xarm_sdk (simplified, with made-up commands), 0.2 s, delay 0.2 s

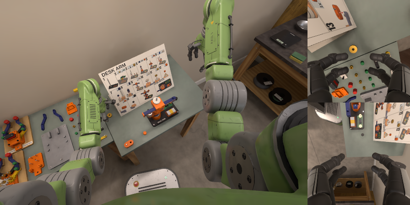R 567 -325 338, 0 -1 -100, 94 33 0, 66, tips 19 -41 146, 18 41 147, -18 41 146, -18 -41 146. L 517 197 75, -2 1 -100, -99 10 2, 46, tips 19 31 131, 18 -31 130, -18 -31 130, -18 31 130. Base. Camera 100 -13 867, 48 -9 -87, -19 -98 0
right.set_servo_cartesian([566.9, -324.6, 338.4, -179.9, 0.6, 109.2])
right.set_gripper_position(443)
right.move_thumb(18.7, -40.9, 146.4)
right.move_index(18.4, 40.8, 146.6)
right.move_middle(-18.4, 40.9, 146.3)
right.move_ring(-18.4, -40.6, 146.4)
left.set_servo_cartesian([516.7, 197.2, 75.3, 179.0, 0.3, -95.9])
left.set_gripper_position(308)
left.move_thumb(19.0, 30.9, 130.7)
left.move_index(18.4, -30.7, 130.5)
left.move_middle(-18.4, -31.2, 130.3)
left.move_ring(-18.4, 30.7, 130.5)
base.move(0.0, 0.0, 0.0)

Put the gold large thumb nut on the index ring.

right.set_servo_cartesian([566.6, -324.4, 338.5, -179.8, 0.6, 109.2])
right.set_gripper_position(447)
right.move_thumb(18.8, -40.7, 146.4)
right.move_index(18.4, 41.1, 146.6)
right.move_middle(-18.4, 41.2, 146.3)
right.move_ring(-18.4, -40.8, 146.4)
left.set_servo_cartesian([535.5, 201.4, 55.5, 180.2, 0.1, -92.8])
left.set_gripper_position(307)
left.move_thumb(19.0, 30.6, 130.7)
left.move_index(18.4, -30.9, 130.5)
left.move_middle(-18.4, -31.3, 130.3)
left.move_ring(-18.4, 30.8, 130.2)
